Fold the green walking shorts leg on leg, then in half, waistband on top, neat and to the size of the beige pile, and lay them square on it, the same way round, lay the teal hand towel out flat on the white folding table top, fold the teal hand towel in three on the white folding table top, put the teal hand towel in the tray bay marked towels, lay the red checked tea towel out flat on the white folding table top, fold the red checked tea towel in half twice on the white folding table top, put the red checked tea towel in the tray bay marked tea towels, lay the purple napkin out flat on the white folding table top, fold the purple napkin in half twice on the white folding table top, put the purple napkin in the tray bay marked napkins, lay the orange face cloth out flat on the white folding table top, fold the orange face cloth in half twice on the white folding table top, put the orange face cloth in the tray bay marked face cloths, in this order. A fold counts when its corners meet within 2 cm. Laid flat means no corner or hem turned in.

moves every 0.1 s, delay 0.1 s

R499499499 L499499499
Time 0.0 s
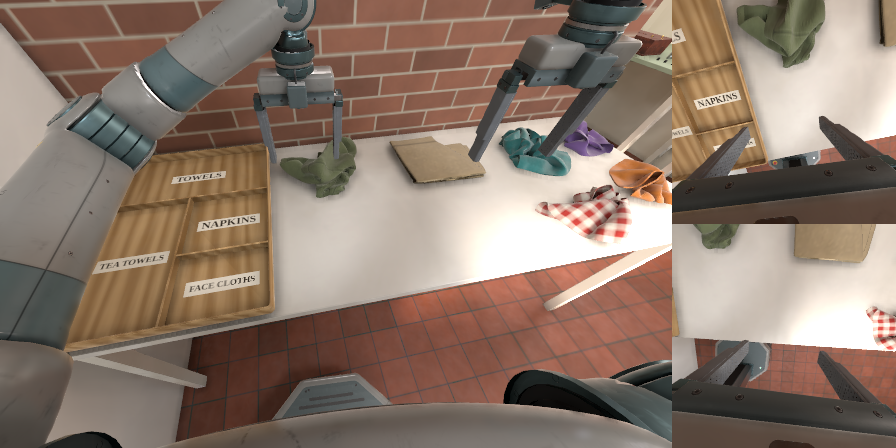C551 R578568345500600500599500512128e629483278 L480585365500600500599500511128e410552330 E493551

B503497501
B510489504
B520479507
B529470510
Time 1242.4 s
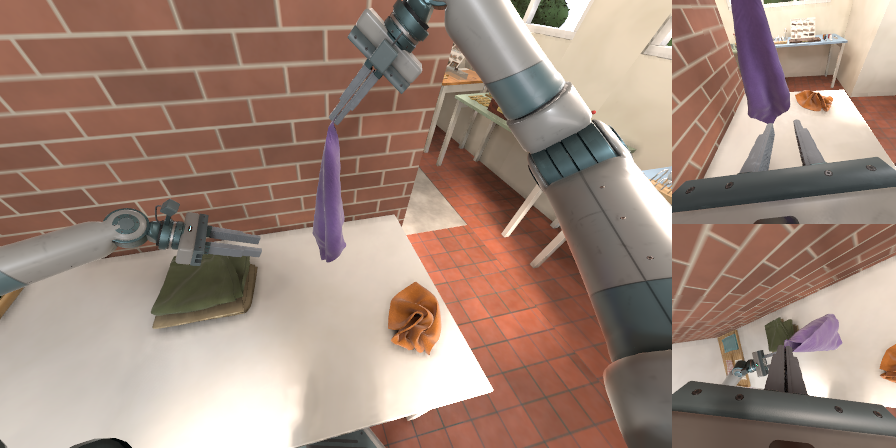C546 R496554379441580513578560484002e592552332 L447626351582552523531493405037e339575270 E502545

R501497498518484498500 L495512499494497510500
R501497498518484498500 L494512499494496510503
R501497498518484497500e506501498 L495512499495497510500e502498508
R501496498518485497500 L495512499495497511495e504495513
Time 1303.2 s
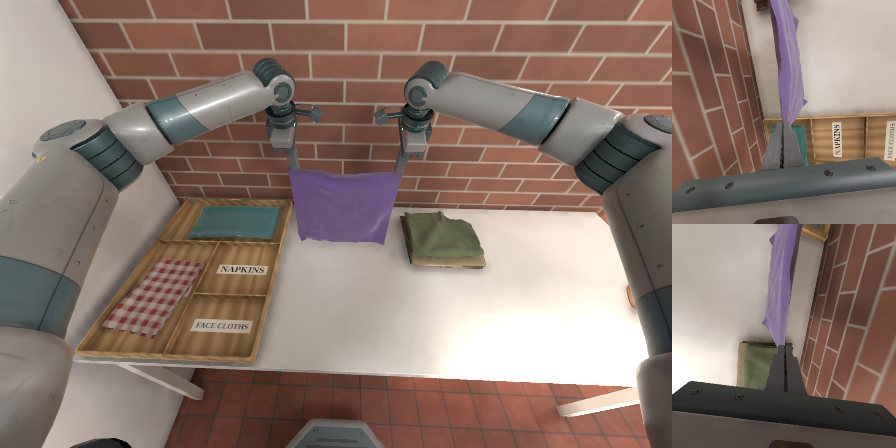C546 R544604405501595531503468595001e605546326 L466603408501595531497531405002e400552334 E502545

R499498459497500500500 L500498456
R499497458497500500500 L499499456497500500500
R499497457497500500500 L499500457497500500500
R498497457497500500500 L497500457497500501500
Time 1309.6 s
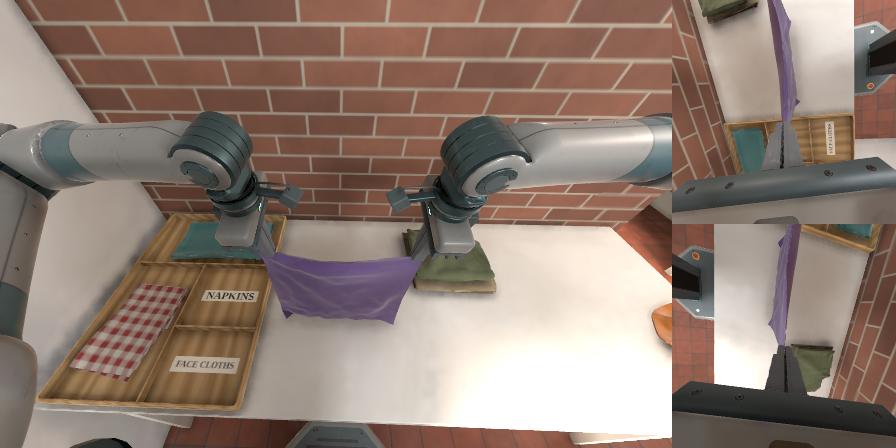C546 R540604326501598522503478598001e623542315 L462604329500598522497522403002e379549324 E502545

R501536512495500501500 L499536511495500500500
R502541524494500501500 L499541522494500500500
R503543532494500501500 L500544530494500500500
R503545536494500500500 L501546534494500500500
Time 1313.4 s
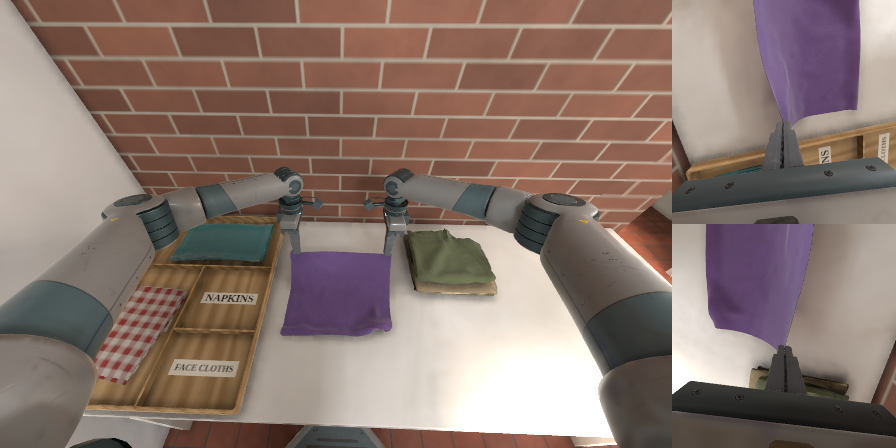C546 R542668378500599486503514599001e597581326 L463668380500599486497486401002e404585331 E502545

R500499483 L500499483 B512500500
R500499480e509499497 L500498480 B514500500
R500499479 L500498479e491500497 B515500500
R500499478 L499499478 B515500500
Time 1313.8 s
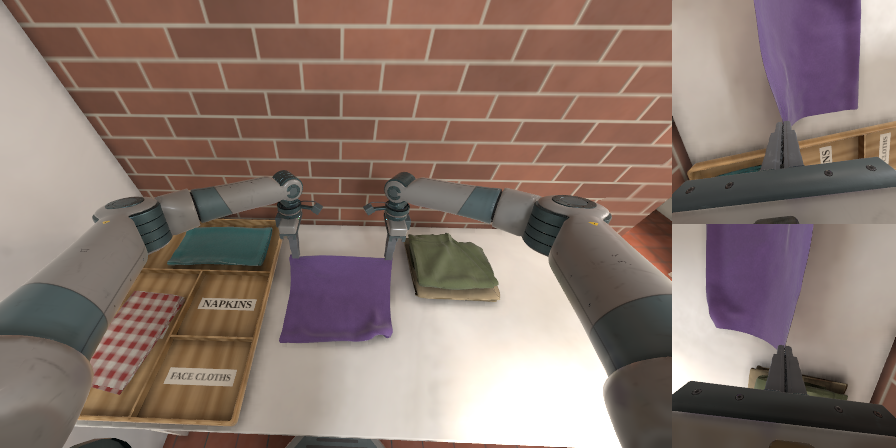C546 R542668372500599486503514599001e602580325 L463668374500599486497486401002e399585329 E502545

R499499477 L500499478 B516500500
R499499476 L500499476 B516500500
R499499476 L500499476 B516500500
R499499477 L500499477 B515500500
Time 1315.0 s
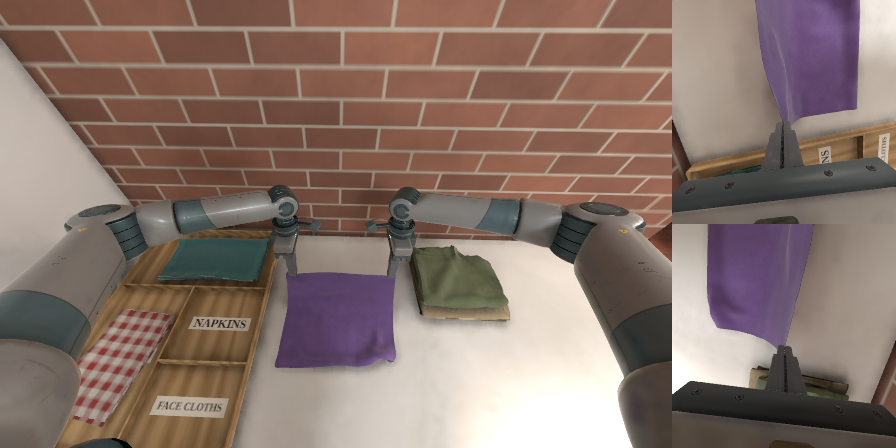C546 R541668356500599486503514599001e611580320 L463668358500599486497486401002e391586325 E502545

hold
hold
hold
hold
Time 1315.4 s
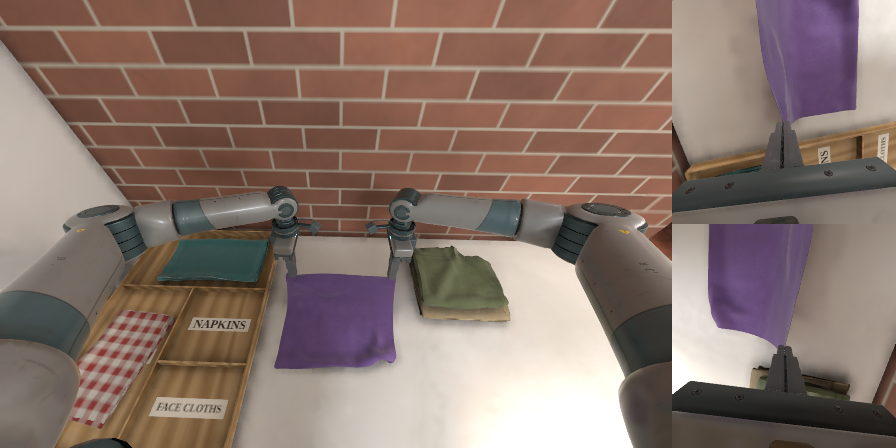C546 R541668355500599486503514599001e611581320 L463668357500599486497486401002e390586325 E502545

hold
hold
hold
R500504503499500500500 L500504503499500500500
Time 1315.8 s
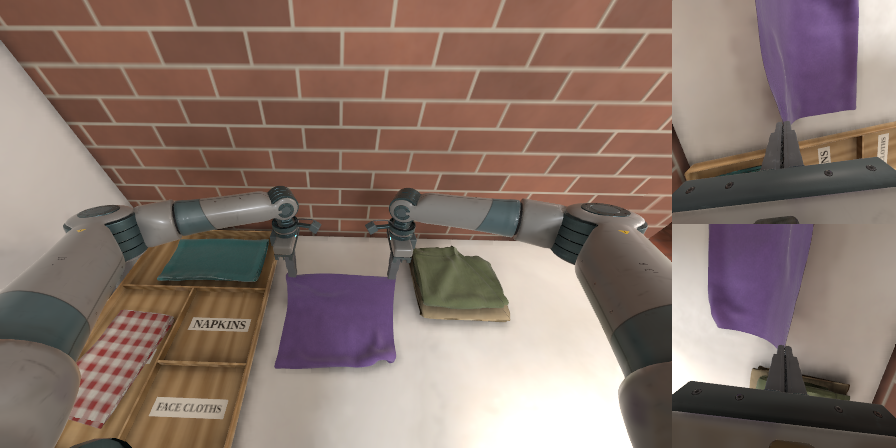C546 R541668355500599486503514599001e611581320 L463668357500599486497486401002e390586325 E502545

R499510509498500500500 L500510509498500500500
R498518516496500500500 L501518517496500500500
R497523521495500500500 L501522523495500500500
R497526524494500500500 L500525526495500501500
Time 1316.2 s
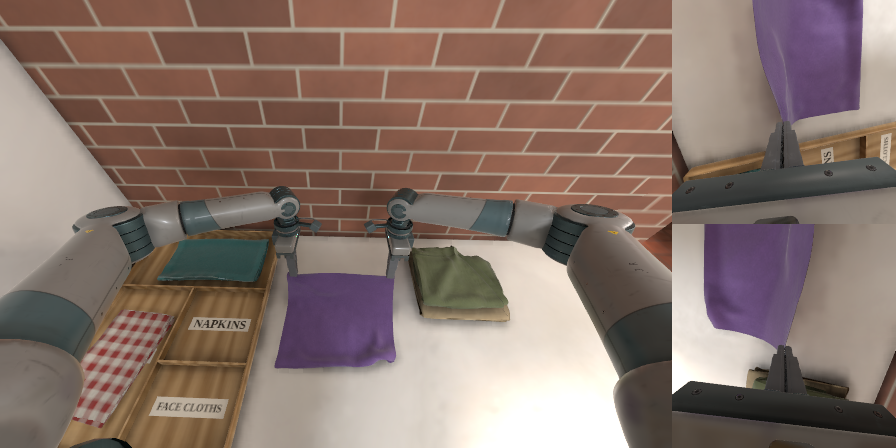C546 R541673359500598482503518598001e606583322 L463673361500598482497482402002e395589326 E502545

R497526526494500501500 L500526527495500501500
R498525526495500501500 L500527528495500501500
R499524527495500500500 L500527529495499500500
R501523528495500500500 L501525530495499500500
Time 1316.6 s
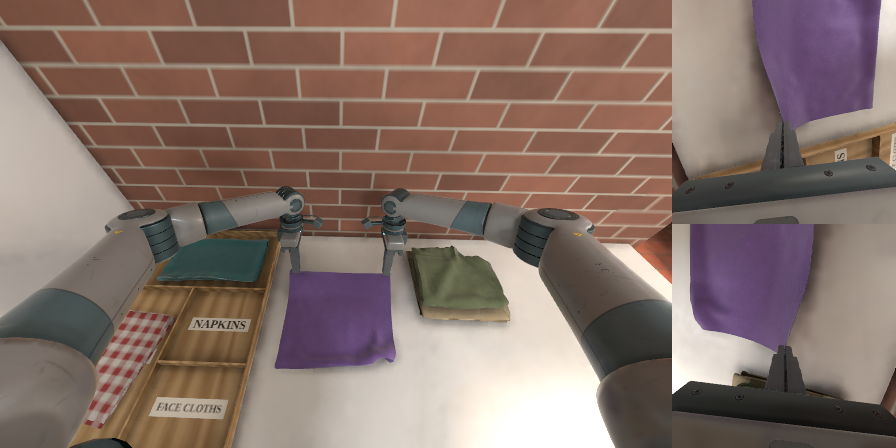C546 R540681368499597475503525597001e596588324 L463681370499597476497476403002e405593329 E502545

R503522529495500500500 L501524530495500500500
R503520527495500500500 L500521529495500501500
R503518526495500500500 L500518527496500501500
R502513523496500500500 L500513523497500501500
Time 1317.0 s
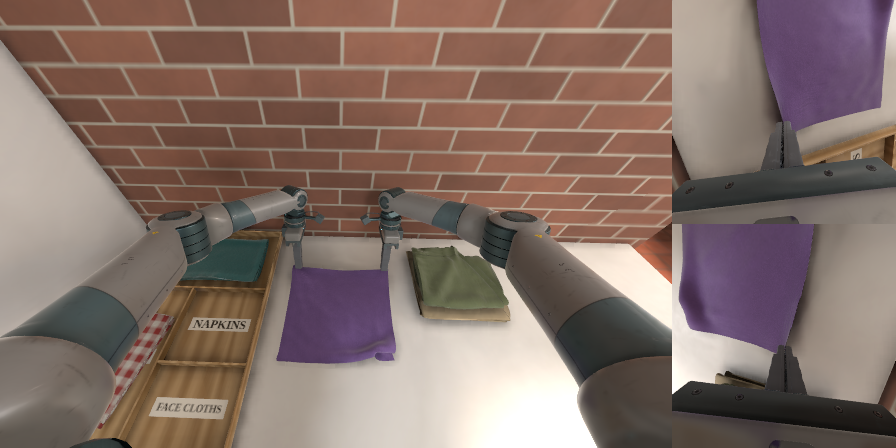C546 R541687376499595470503530595001e585592327 L464688379499595470497470405002e417595331 E502545

R501509518497500500500 L500509517498500500500
R501506514 L500506513498500500500
R501504510499500499500 L500503509
L501501504
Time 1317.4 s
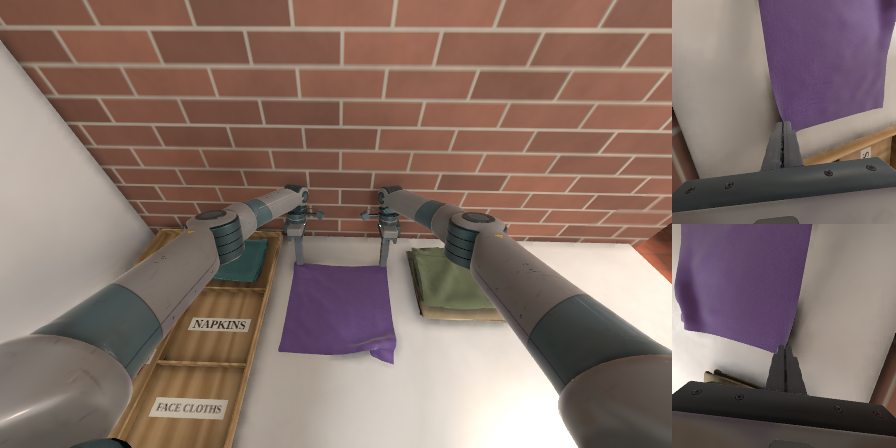C546 R541691382498594466503534594001e568595329 L464692385500594466497466406002e435596332 E502545

R500500501 L500499500500501501500
hold
hold
hold
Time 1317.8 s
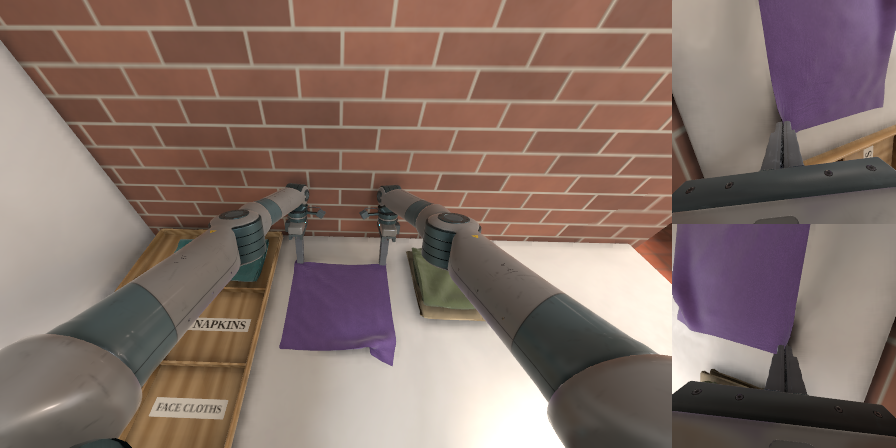C546 R541692384499594465503535594001e555595329 L464692387499594465497465406002e448596332 E502545

hold
hold
hold
hold
R500494495501500500500 L500494494501500500500
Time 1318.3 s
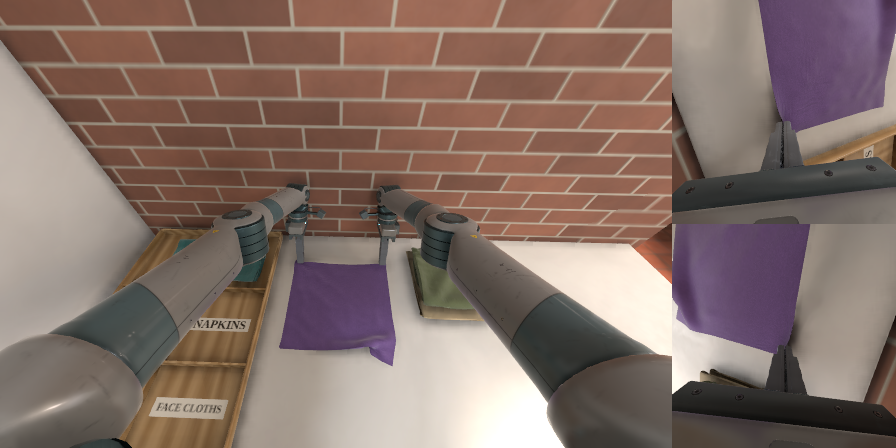C546 R541692384499594466503534594001e555595329 L464692387499594466497466406002e448596332 E502545

R500490491502500500500 L500491490502500500500
R501487487503500500500 L499487487503500500500
R501485485503500500500 L499486485503500500500
R500481482503500500500e547488498 L499482483504499499500e452493499
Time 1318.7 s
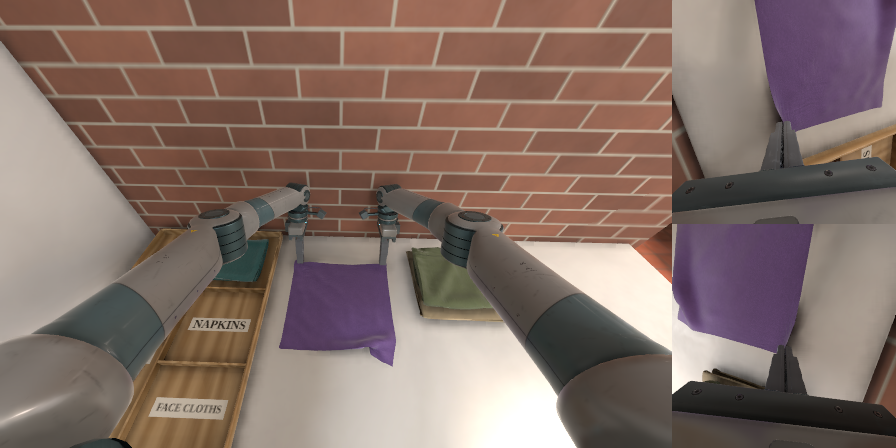C546 R541690383500595468503532595001e566594329 L464690385498595468497468405002e436596332 E502545

R499476479504500501500 L499476479505499499500
R499471475506500501500 L499471476506499499500
R499466470508500501500 L498464471507500499500
R500461466509500500500 L498458468508500499500
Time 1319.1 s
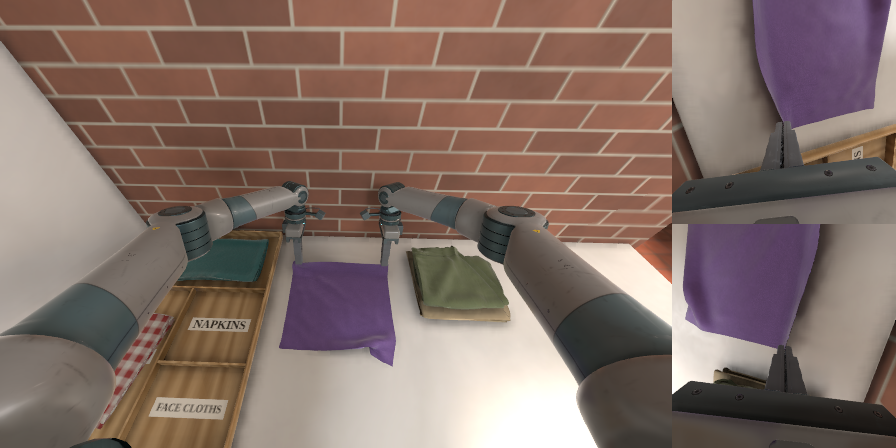C546 R541683377500596473503527596001e583590328 L464683379498596474497474404002e418593332 E502545

R500456464509500500500 L498454465509500499500
R499453462508500500500e545474488 L499451465509500499500
R497452462507500500500e539474489 L500452464508500499500
R496453462507501500500e533474490 L501453465507500499500e468477493
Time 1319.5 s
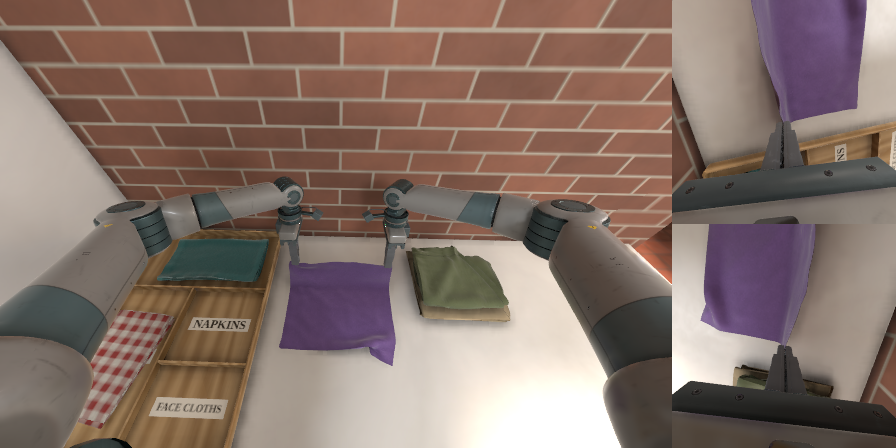C546 R541668365500599485503515599001e605580323 L463668368499599485497485401002e397586328 E502545

R497453463506501500500 L501453464506500500500
R498451463506500500500 L501451464506500500500
R499449465506500500500 L500450464506500500500
R500448467506500500500 L499450464506500500500
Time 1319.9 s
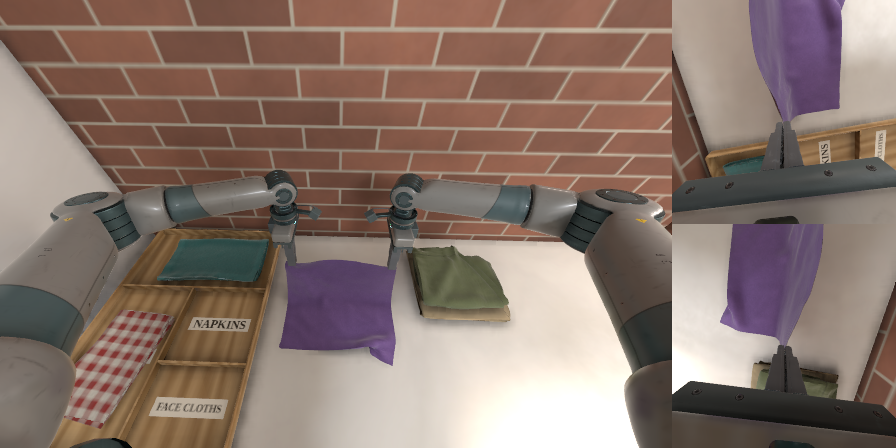C546 R540655355500600491503509600001e612574321 L464655359499600492497492400002e389580326 E502545

R500448469506500500500 L498449468506500500500
R500448471506500500500 L498447471506500500500
R500447474507500500500e511470495 L499446474507500500500
R500446477507500500500 L498446474507500500500
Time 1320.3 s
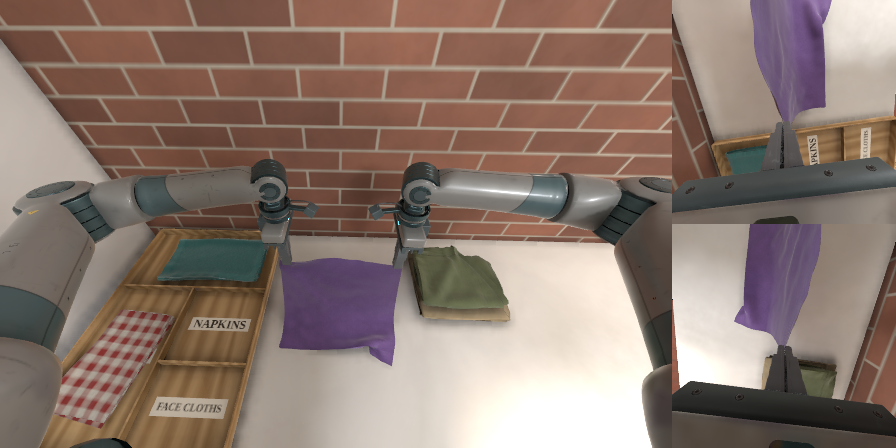C546 R540639346500600499503501600001e619566318 L463639349500600499497499400002e383573324 E502545

R499444479506500500500 L499444475506500500500
R499443480506500500500 L500443475506500500500e493467500
R499443480506500500500 L499442477506500500500e495464500
R500443480506500499500 L497443480506500500500
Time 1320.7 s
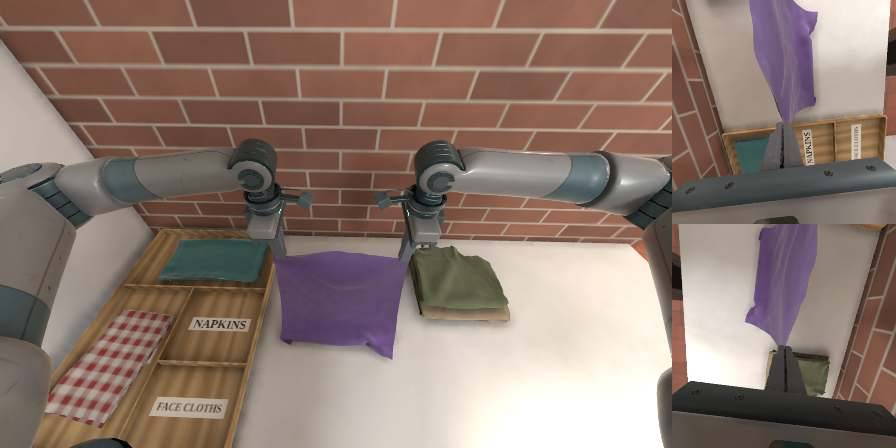C546 R540622340500600507503493600001e622556316 L463622342500600507497507400002e380564324 E502545

R501449483506500499500 L497449484506500500500
R502458487505500499500 L498459488
R501471492 L499472492503500500500
R501484495
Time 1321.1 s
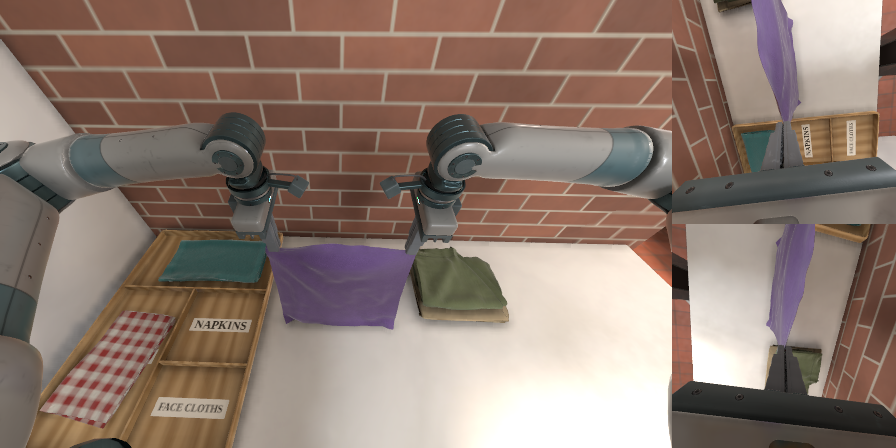C546 R540608335501599514503486599001e623546315 L462608337500599514497514401002e379554324 E502545

L500493497
hold
hold
hold
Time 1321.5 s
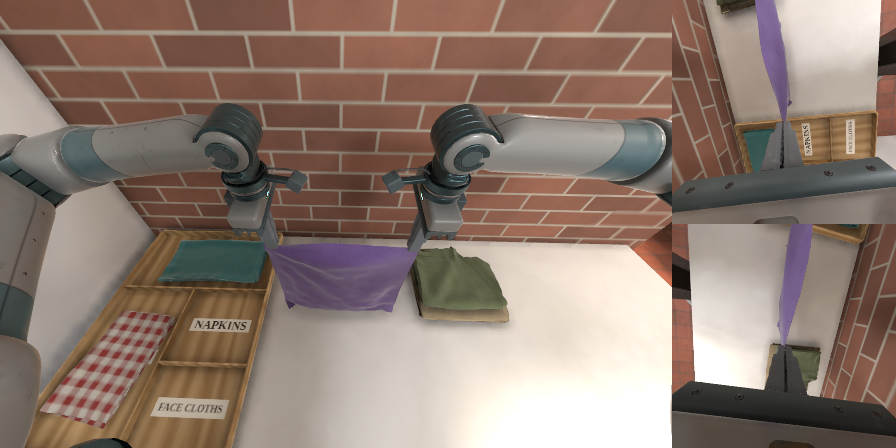C546 R540606335501599514503486599001e623545315 L462606337500599514497514401002e379553323 E502545

hold
hold
hold
B499500500
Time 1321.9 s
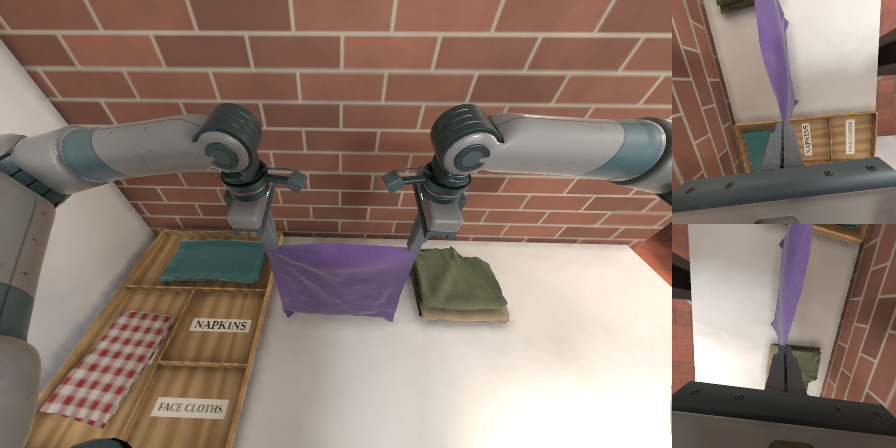C546 R540606335501599514503486599001e623545315 L462606337500599514497514401002e379553324 E502545

B494500500
B485500500
B474500500
B465500501
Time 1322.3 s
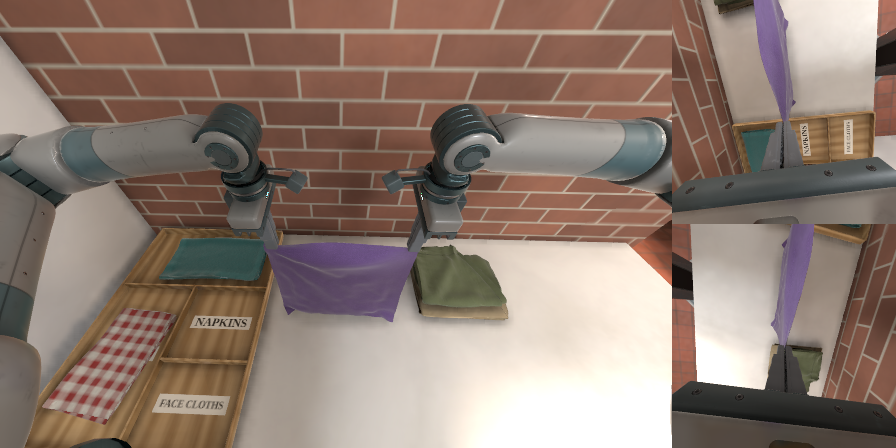C546 R540606334501599513503487599001e623545314 L462607336500599514497514401002e379552323 E502545

B457500501
B449500501
B442500501
B438500501
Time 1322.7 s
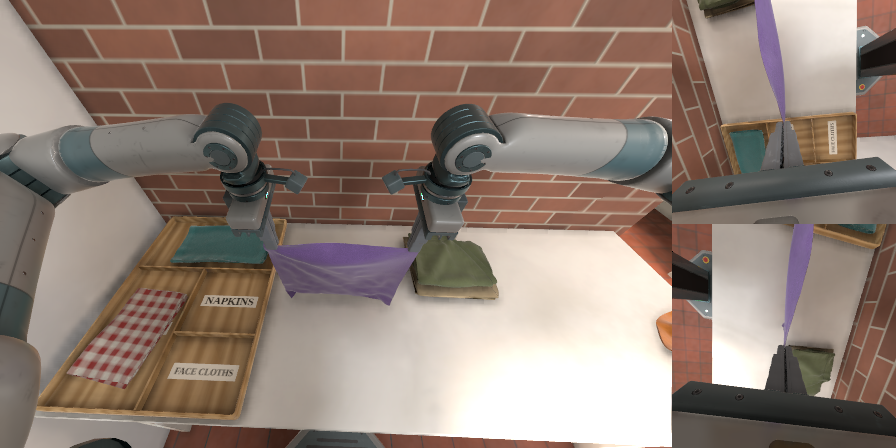C546 R540606334501599514503486599001e623545317 L462606336500599514497514401002e379552326 E502545

B434500501
R500499499 B431500501
B430500501
B431500501
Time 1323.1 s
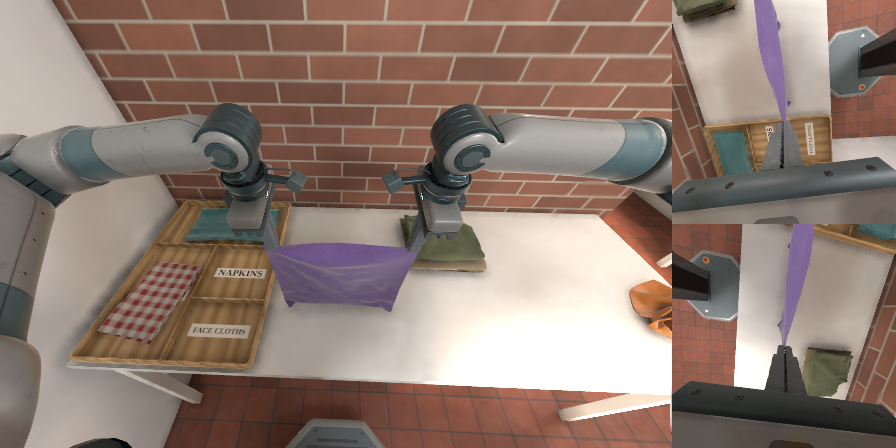C546 R540606334501599514503486599001e623545315 L462606336500599514497514401002e379553324 E502545

B432500501
B435500501
B440500501
B446500501
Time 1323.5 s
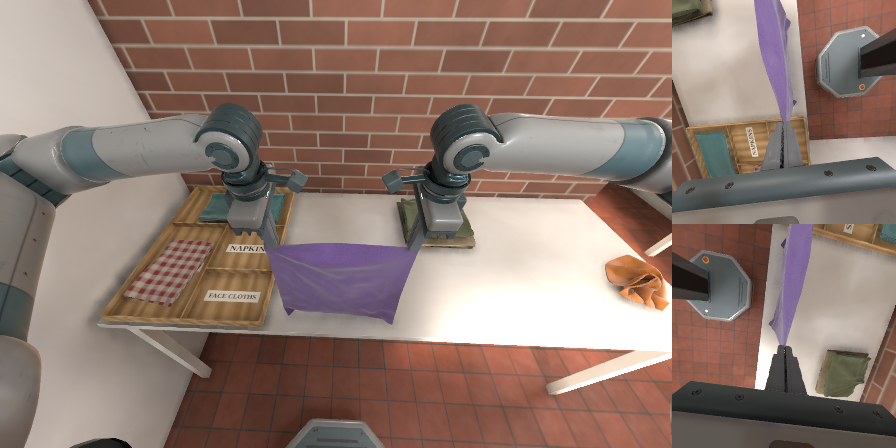C546 R540606335501599514503486599001e623545316 L462606337500599514497514401002e379553324 E502545

B453500501
B461500500
B469500500
B479500500
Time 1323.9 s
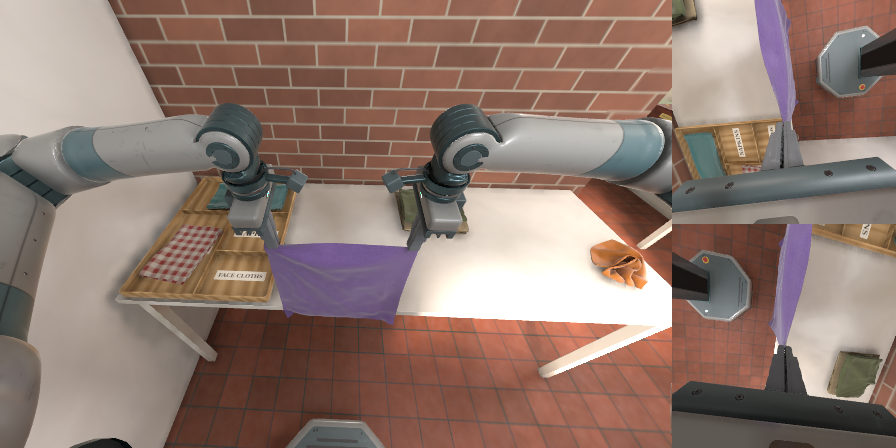C546 R540606335501599514503486599001e623545316 L462606337500599514497514401002e379553325 E502545

B489500501
hold
hold
hold
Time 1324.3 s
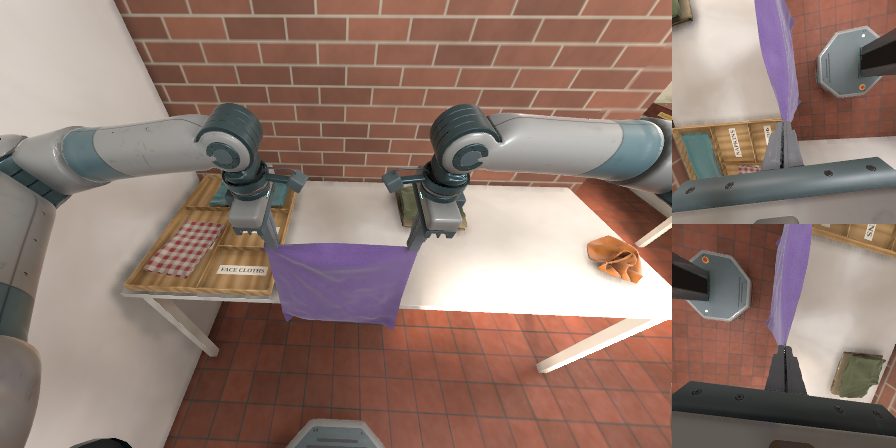C546 R540606335501599514503486599001e623545315 L462606337500599514497514401002e379553324 E502545

hold
hold
hold
hold
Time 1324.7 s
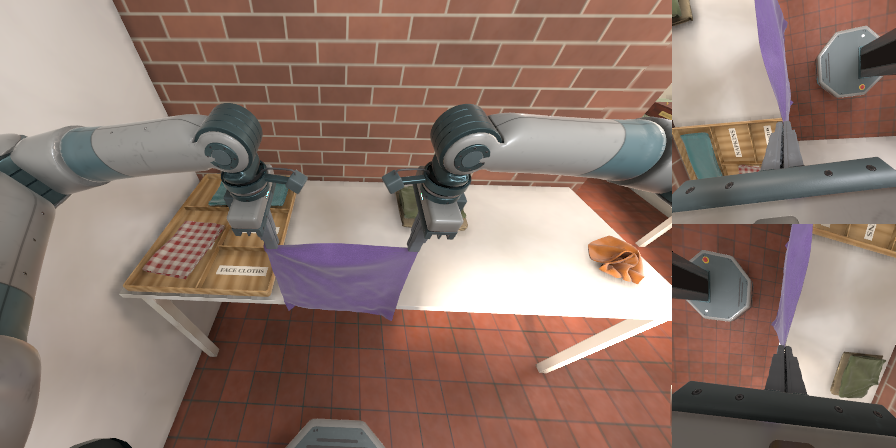C546 R540606334501599514503486599001e623545315 L462606337500599514497514401002e379553324 E502545

hold
hold
hold
hold
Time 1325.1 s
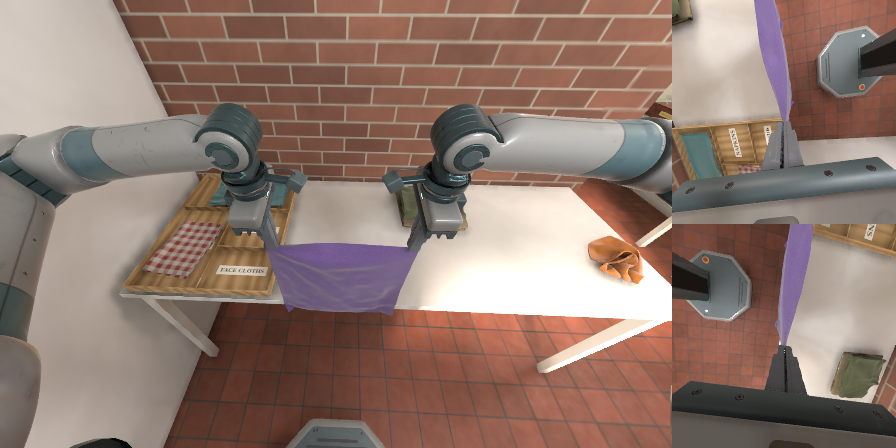C546 R540606335501599513503487599001e623545315 L462606337500599514497514401002e379553323 E502545

hold
hold
hold
hold
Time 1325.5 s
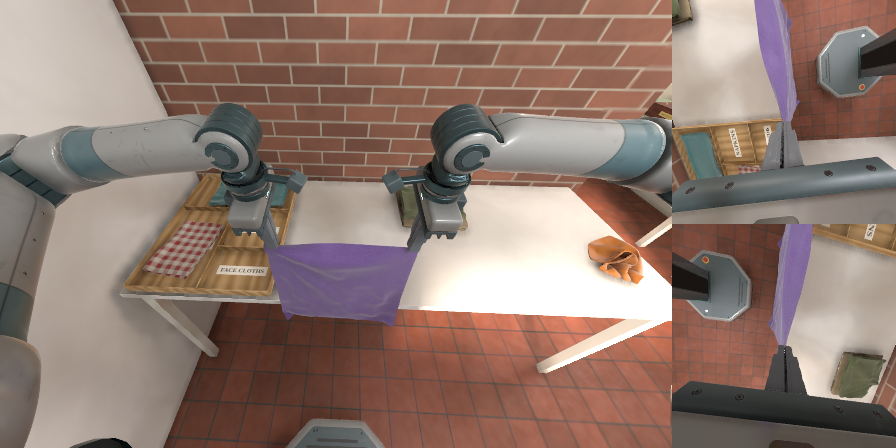C546 R540606335501599514503486599001e623545315 L462606337500599514497514401002e379553324 E502545

hold
R501507498 L500508498
R502515498 L500517497
R503526497499500500500 L501528496499501500500
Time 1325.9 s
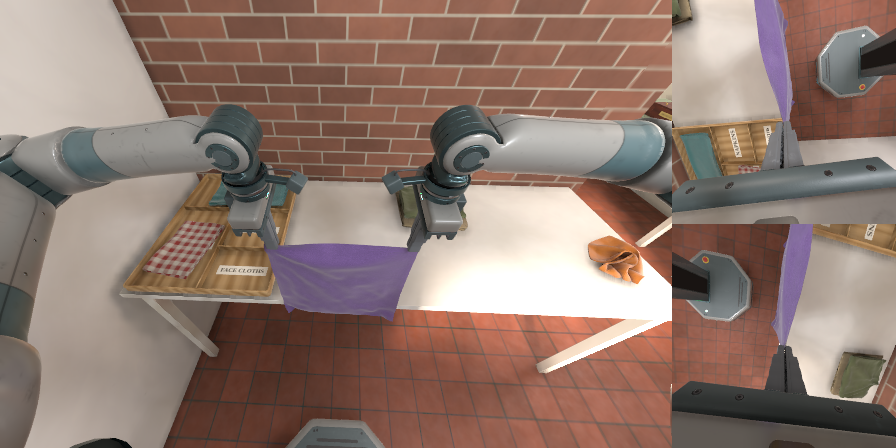C546 R540607335501599514503486599001e623545315 L462607337500599514497514401002e379553324 E502545

R503534496 L501535495
R503540495499501500500 L500539494498501500500
R502544493499501500500 L499540494
R501545493 L500541494
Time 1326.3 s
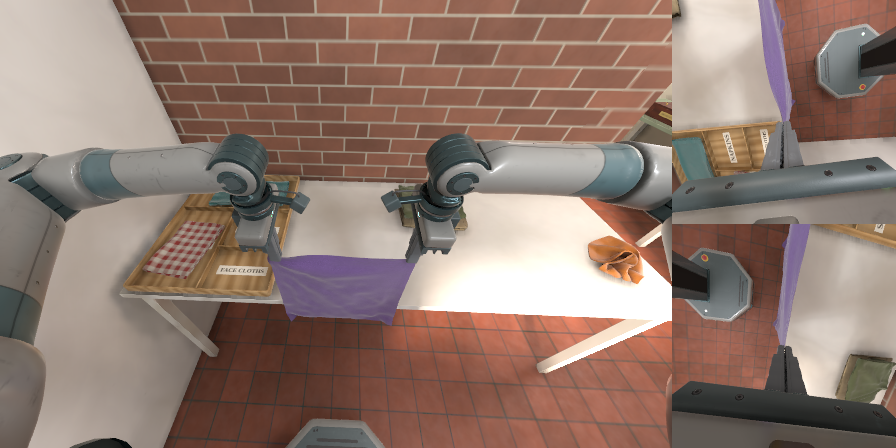C546 R541619334501599512504488599001e624554314 L462620335500599512496512401002e378562323 E502545

R501544492499500500500 L500541494499501500500
R501537494499500501500 L501536495499501500500
R500529495 L501529496
R500518497 L501518497
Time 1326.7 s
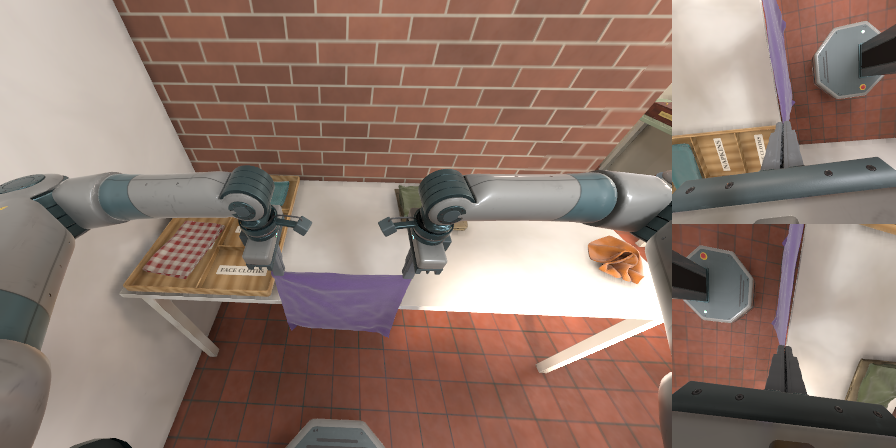C546 R541631332500599511504489599001e625561314 L463631334500599511495511401002e378568322 E502545

R500509498500500500500 L500510497
hold
hold
L500499499
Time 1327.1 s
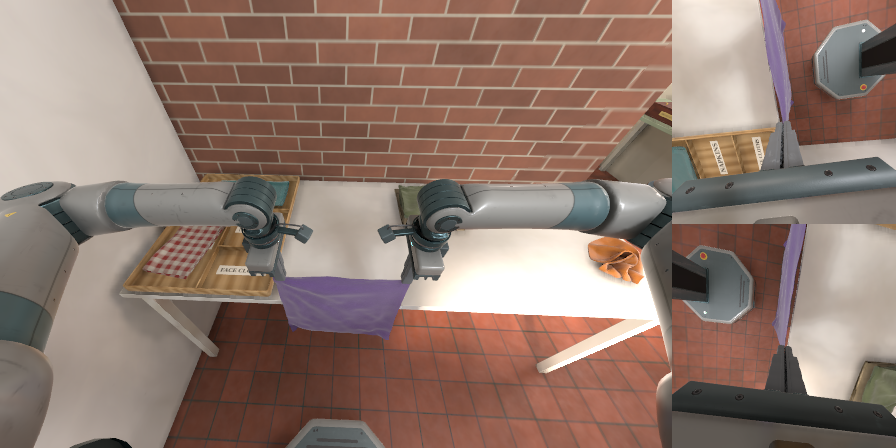C546 R541634332500599511504489599001e625564313 L463634334500599511495511401002e378571322 E502545

hold
hold
hold
hold
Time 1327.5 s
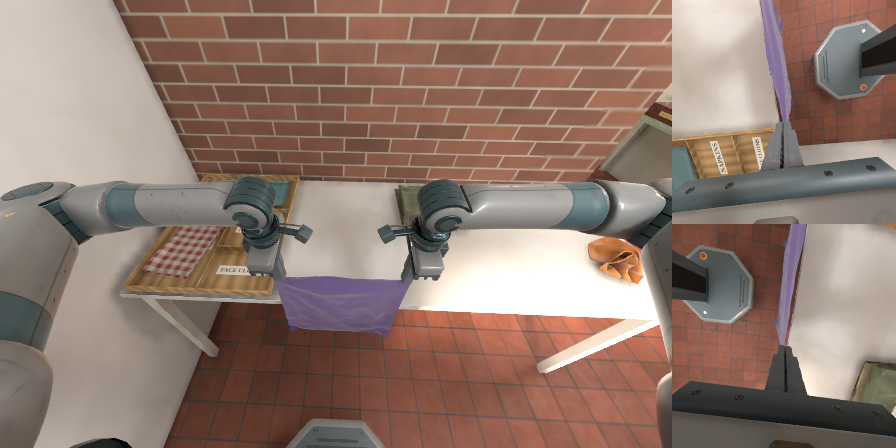C546 R541635332500599511504489599001e625564313 L463634334500599511495511401002e378571322 E502545

hold
hold
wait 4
R499505506 L501506507499500500500
R498512515499500500500 L501514516
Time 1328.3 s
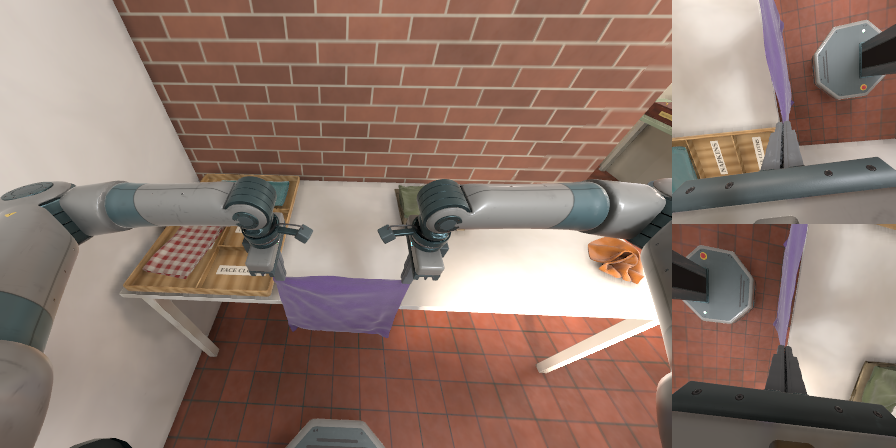C546 R541634332500599511504489599001e625564313 L463634334500599511495511401002e378571322 E502545

R498523526 L502525529498500500500
R499531535498500500500e490513506 L501532538
R502537540498500500500 L501536543498500500500
R503539544498500500500 L502538544
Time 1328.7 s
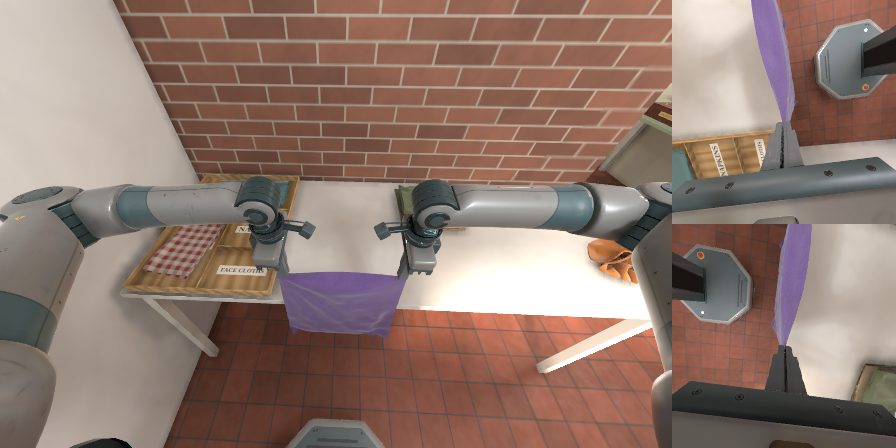C546 R541640339500600509504491600001e623567315 L463641341500600509495509401002e379574322 E502545

R504540543498500500500 L502540542498500500500
R503540541 L503542541498500500500e518517507
R503541540498500500500 L502544540498500500500e520517507
R503543539498500500500 L501544539498500500500
